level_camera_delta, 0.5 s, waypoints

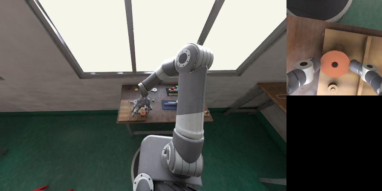R -1 797 395, -4 96 -26, -99 -8 -12, 48, tips 0 -35 175, 30 96 176, 0 36 177, -30 100 175. Base. Camera 1596, 0 81 59, 100 0 0

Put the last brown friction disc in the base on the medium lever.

R532451514501501500485t500511497i500500500m500483496r500500500 B500500500
